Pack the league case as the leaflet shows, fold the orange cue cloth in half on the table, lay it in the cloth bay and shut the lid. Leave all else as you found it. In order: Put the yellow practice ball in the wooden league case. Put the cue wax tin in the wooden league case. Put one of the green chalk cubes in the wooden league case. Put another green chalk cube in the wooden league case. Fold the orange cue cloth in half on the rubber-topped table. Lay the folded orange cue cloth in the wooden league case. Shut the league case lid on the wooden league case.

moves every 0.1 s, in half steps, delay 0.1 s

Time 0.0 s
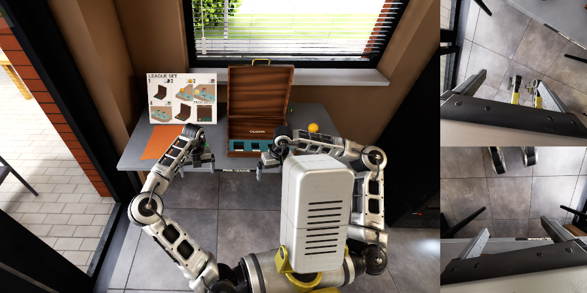C544 R552680396500600500402500481110e621636379 L475677398500600500598500519110e448635333

hold
B503500497
B511500488
B522500475
L502502504 B533499462
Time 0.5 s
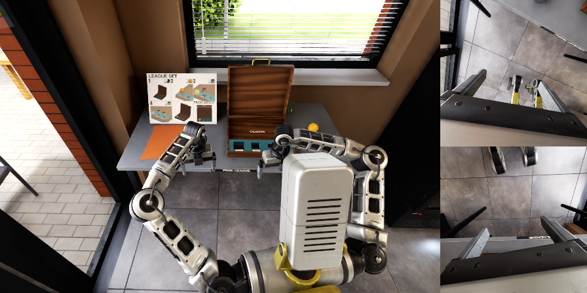C544 R554679399500600500401500484110e622636380 L477677403500600500599500516110e448635336

R501502501 B543498451
B551497443
B557497435
R501500501 L501500501 B562496429
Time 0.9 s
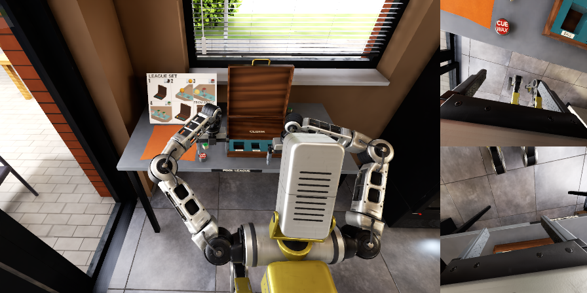C544 R568680418500600500400500499110e632636388 L493677433500600500600500501110e453635368

B565495426
B566495425
B565495425
B563496427
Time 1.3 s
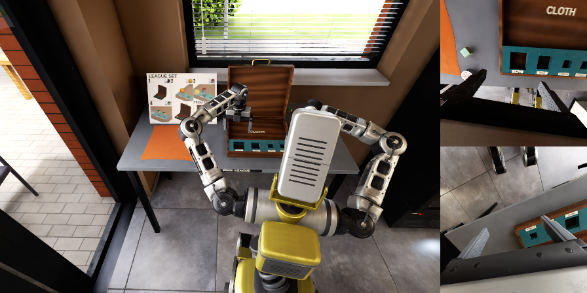C544 R593680440500600500402500522110e648636397 L524677473500600500598500478110e469635417

B559496433
B552497440
B545498448
B536499458
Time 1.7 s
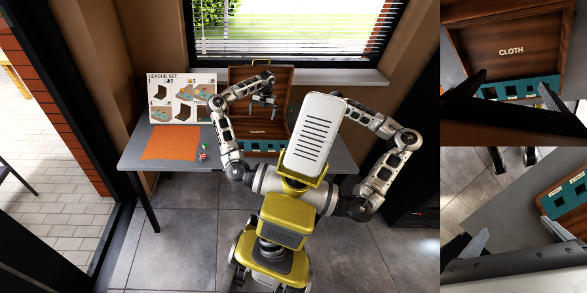C544 R619680455500600500409500540110e665636401 L557677500500600500591500460110e494635459

B526499470
B515499483
R497498500 L496498499
B501500507
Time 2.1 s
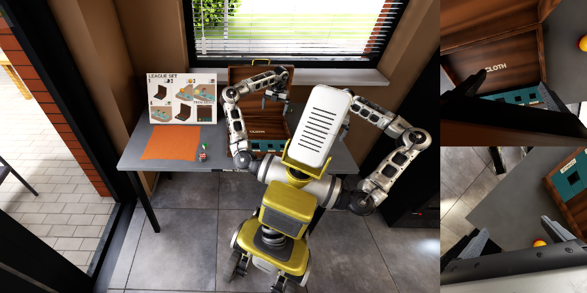C544 R630680459500600500412500548110e673636402 L572677509500600500588500452110e509635476

B501501519
B503501530
L497502500 B505500540
B506500550
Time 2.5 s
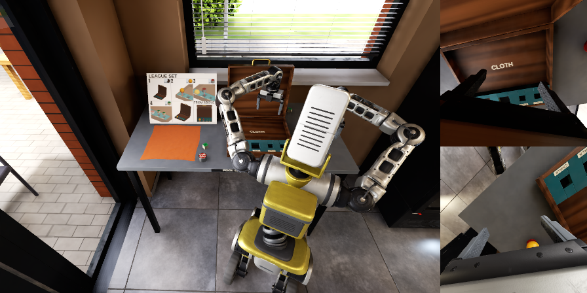C544 R624680464500600500409500542110e671636408 L563677510500600500591500458110e504635473

R499500501 B506500559
R497500500 B507501566
B508501571
B508500575
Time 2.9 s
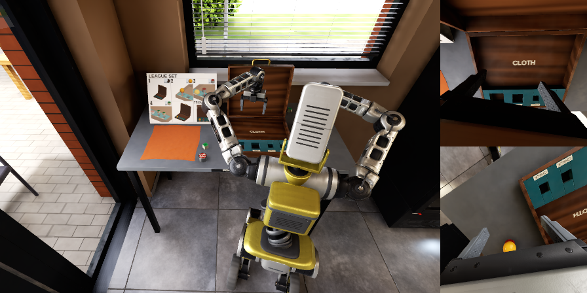C544 R608680475500600500403500524110e666636428 L539677509500600500597500476110e489635463

B508500577
R500500500 L499498499 B508500578
B507501576
B507501573
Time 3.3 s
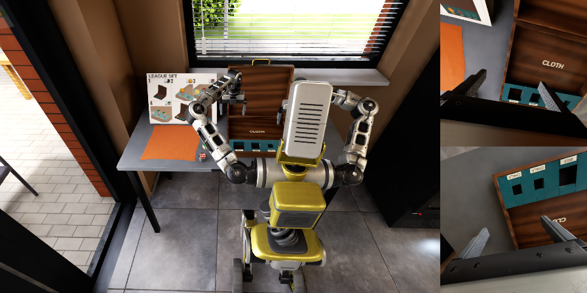C544 R586680485500600500400500501110e653636453 L511677502500600500600500499110e473635445

B507501569
B507500563
B506500555
L501500501 B504500546
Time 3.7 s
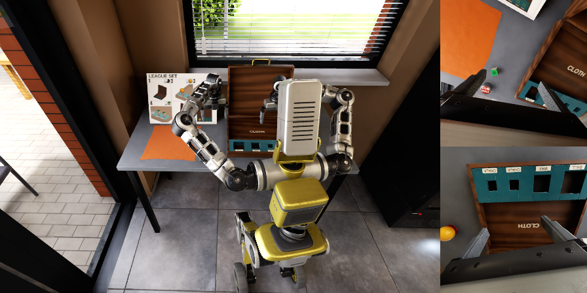C544 R565680489500600500402500480110e636636472 L488677490500600500598500520110e462635427

B503500536
L503500500 B503500526
R503500500 B502500514
L503500503
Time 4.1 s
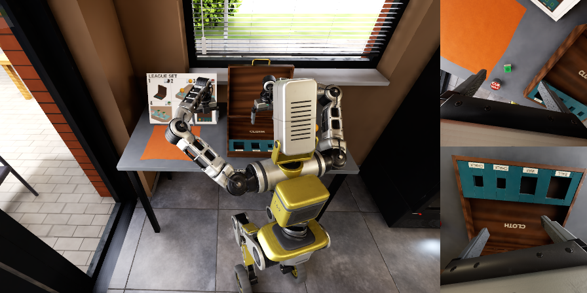C544 R555680490500600500404500471110e626636480 L479677483500600500596500529110e458635416

hold
hold
hold
R529506507500504500500 L496516472500500500490
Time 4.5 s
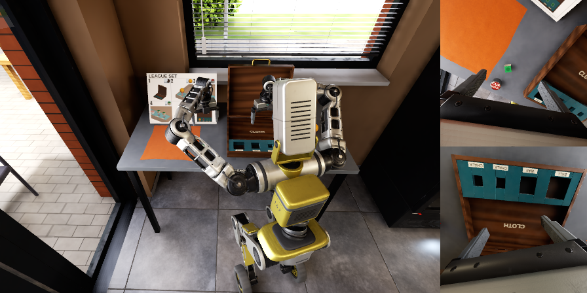C544 R555680490500600500404500471110e626636481 L479677483500600500596500529110e458635415

R560510515500506500494 L492532444500502500477
R584514518500510500500 L491542424
R594516522500512500490 L488546416500502500484
R601518523500512500500e590524480 L488552413e459538424
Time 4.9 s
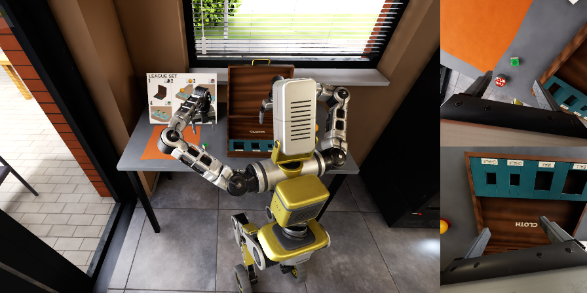C544 R569682493500600500403500476100e636639481 L477685471500600500596500529073e452639406

R603518524500510500496e587526474 L488554418
R603518524500512500500e582532470 L492554438
R603518524499512499497e575534469 L494550462499502499500
R603518524500512497500e569536466 L498534482
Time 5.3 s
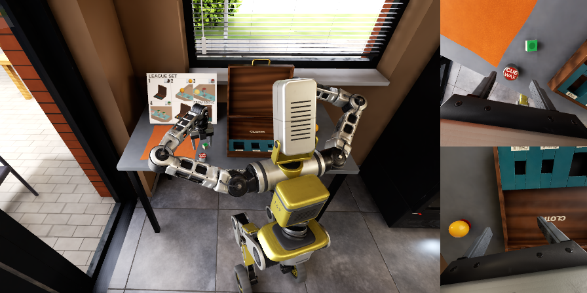C544 R591686499499600500401499485093e656645475 L475696455500600501596500528071e444648391

R603518524500512497496e565538462 L500516494
R603518524500512500500e558538461
R603516524500512500496
R603518524501512499500
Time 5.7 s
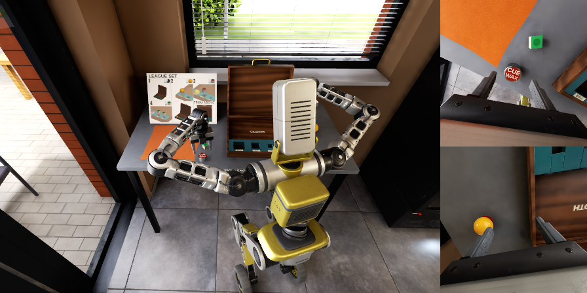C544 R614690504499600500400499494085e671654467 L475700454500600500596500527071e443651389

R599522523500512497500
R581526518499510499500
R560528515500506500500
R533520509
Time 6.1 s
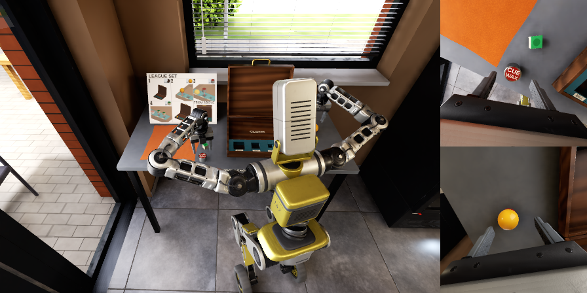C544 R633695509500600499400500501085e679662460 L475700454500600500596500527071e443651389

R509510503501502499497
R499502499501500499497
hold
R500500500500500500500
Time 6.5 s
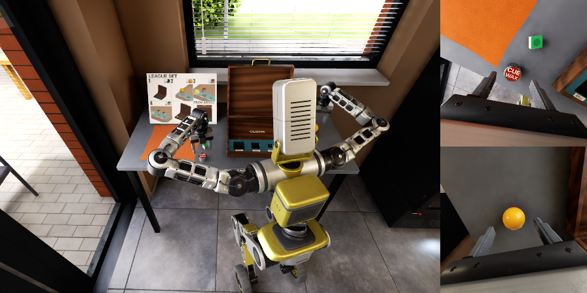C544 R636697509500600500400500502082e681664458 L475700454500600500596500527071e443651389

hold
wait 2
R499526501 L499526499
R499550501 L498550496
R501554501 L498554496
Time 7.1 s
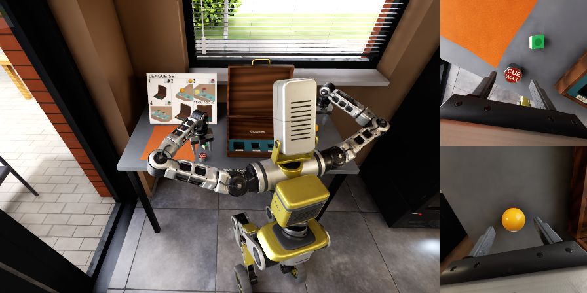C544 R635701510500600500400500502082e681665458 L475703454500600500596500527071e443651389

R500544500 L499544499e493526502
R500526500 L500526500e494518503
Le497508500
L500500500
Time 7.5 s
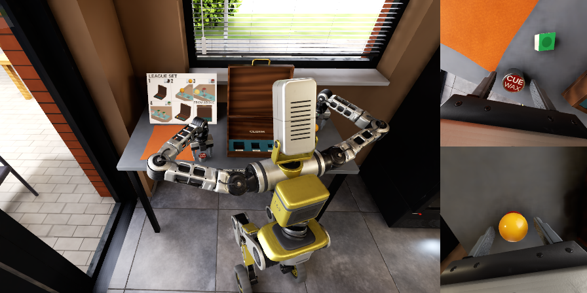C544 R635709510500600500400500502082e682667457 L475711453500600500596500527071e441656389

R500500500500500500460 L499500499500500500464
hold
hold
hold
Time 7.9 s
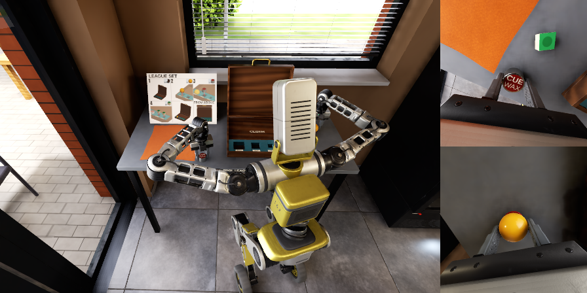C544 R635709510500600500400500502056e682667457 L475711453500600500596500527042e441657389

R500500500500500500490 L501500501500500500490
R500500500500500500490 L501500501500500500490
R500500500500500500490 L500500500
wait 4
R494464497 L497468503
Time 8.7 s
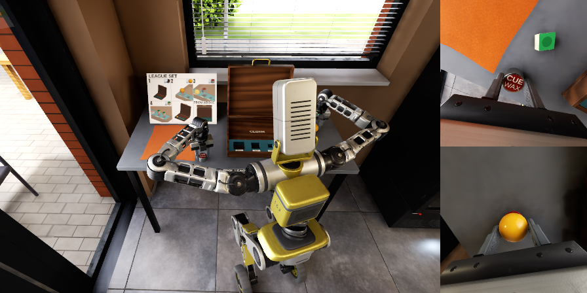C544 R635709510500600500400500502056e682667457 L475711453500600500596500527042e441657389

R481432494 L495438509
R448434482e478464523 L488436522500508500500
R417456472e470456529 L480456533499516501500
R400478467 L472472545499524501500
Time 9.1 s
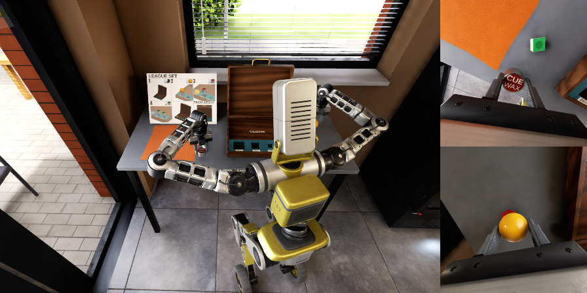C544 R630699508500600500400500502056e680663459 L474701456501600500597499525042e442653391

R395492466 L469480551500530500500
R393500466 L469488551501530501500e511484532
R394500464 L472494545501526501500e511486529
R394500464 L483498528500516500500
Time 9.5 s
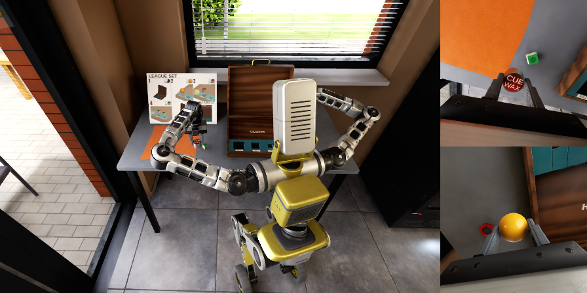C544 R608696500501600500400501502056e671655468 L467696466500600500600500505042e444650398

R392500463e429462541 L493500510
R392500463e421462538
R394498464e415466536
R393500466e408470532
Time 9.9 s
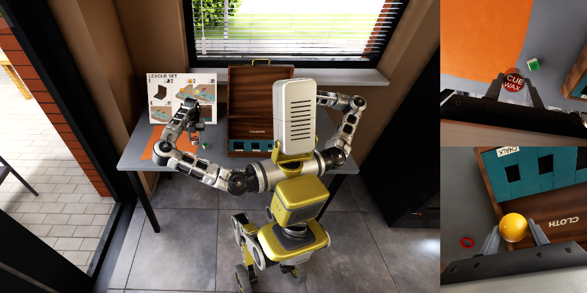C544 R585696492501600500400501502056e655647477 L465696470500600499600500498042e445649401

R393500466e403472525
R391500465e400478519
R393498466e397482514
R394498464e397486505
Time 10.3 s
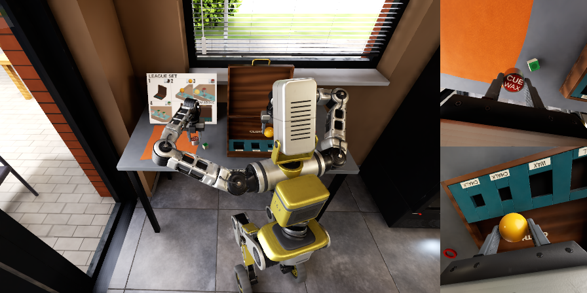C544 R562696484501600500400501502056e633640482 L465696469500600499600500498042e445649401

R394500464e394488497
R393500466e394494491
R395500466e399498485
R411506469e413504482
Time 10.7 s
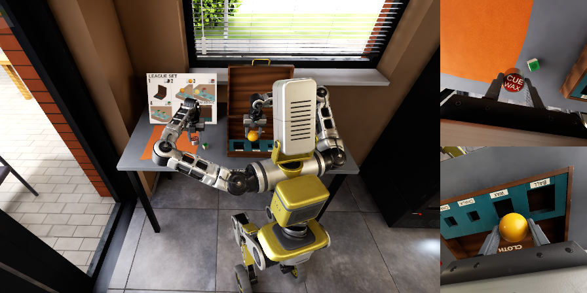C544 R539696476501600500400501502056e610638482 L465696469500600500600500498042e445649401

R431512477e433508484
R461510489
R486506498
R499502501
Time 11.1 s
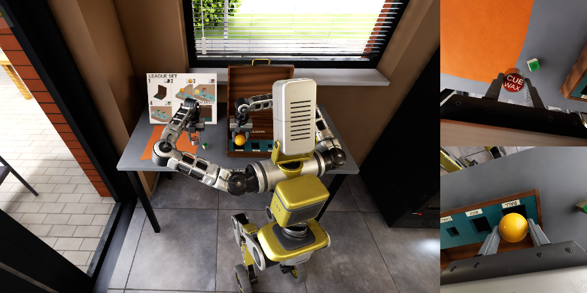C544 R524698471501600500400501502056e595639478 L465696469500600500600500498042e445649401

hold
hold
R499500499
R496504499
R497508500
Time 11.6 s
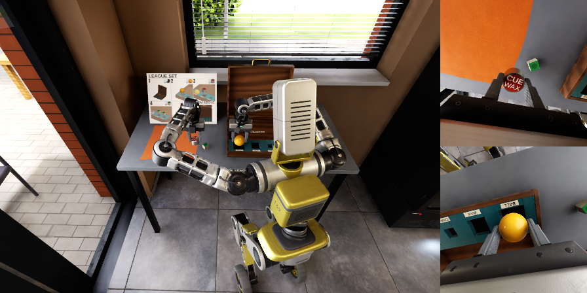C544 R523698471500600500400500502056e595639479 L465696470500600500600500498042e445649401

R499514501
R500520500
R501524499
R500522500
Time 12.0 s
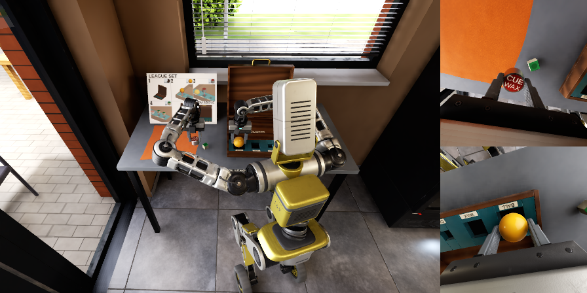C544 R523701471500600500400500502056e594641479 L465696469500600500600500498042e445649401

R500518500
R500510500
R500504500
R500502500
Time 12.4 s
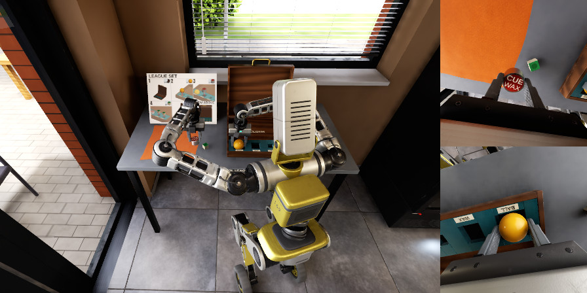C544 R523705471500600500400500502056e594642480 L465696469500600500600500498042e445649401

hold
hold
R500504500500500500514
hold
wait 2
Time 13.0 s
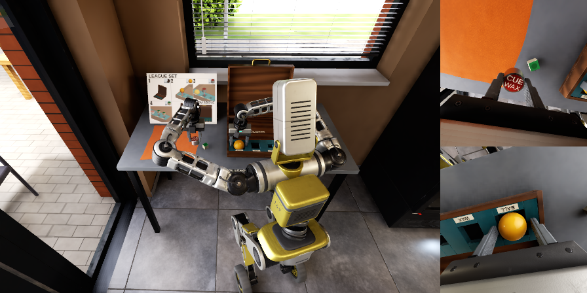C544 R523706471500600500400500502070e594643480 L465696469500600500600500498042e445649401

hold
hold
R506468503
R516438506500502500500 L506496500
R537438513499512501500 L528480499
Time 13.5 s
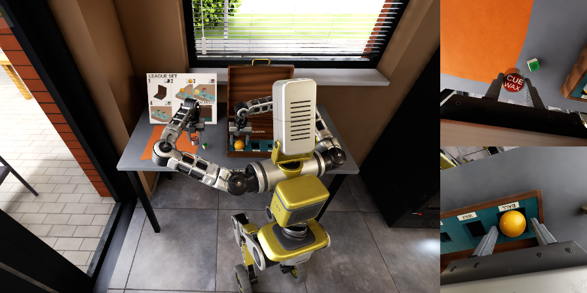C544 R524701471500600500400500502070e595642480 L465696469500600499600500498042e445649401

R559460519496522502496e565476506 L555468499
R580480528494528503500e588484511 L582474500
R595492533494532503500e602494510 L602488499
R600498536494536503500 L609498500
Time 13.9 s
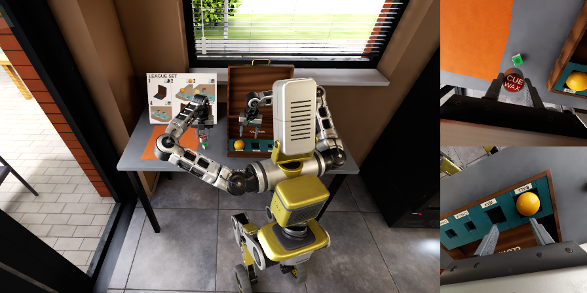C544 R538693476498600498402498519066e608637481 L479691469500600500600500498042e448645404

R600500536494536503496 L609500500e533468541
R600500536494534503500 L608500499e538466544
R600500536496534502500 L610498499e544466546
R602500537496534502500 L610500499e553468549
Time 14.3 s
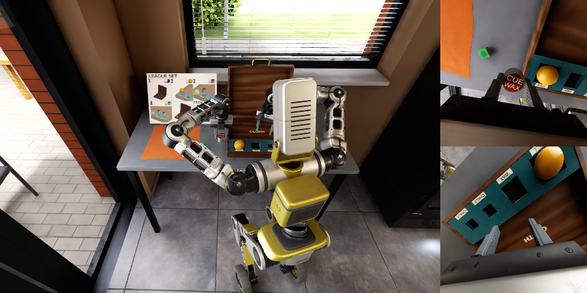C544 R560693484494600495411497545062e632638481 L502691470500600500600500498042e455638413

R602500537494534503496 L609500500e558470549
R600500536494534503500 L609500500501500499500e563474550
R600500536496534502500 L609502500e567476548
R600498536496534502500 L608508499e573480548
